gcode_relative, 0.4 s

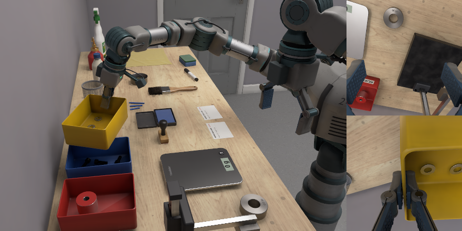R 680 -366 146, 24 -18 -95, 60 80 0, 2. L 432 134 302, 0 0 -100, 0 100 0, 96. Base. Camera 869 533 637, -37 -77 -51, -90 43 1

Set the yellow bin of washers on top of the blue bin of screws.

T1 G91 G1 X32.5 Y39.4 Z-7.9 A0.1 B-0.4 C15.4 S0.0
T2 G91 G1 X0.1 Y0.3 Z0.0
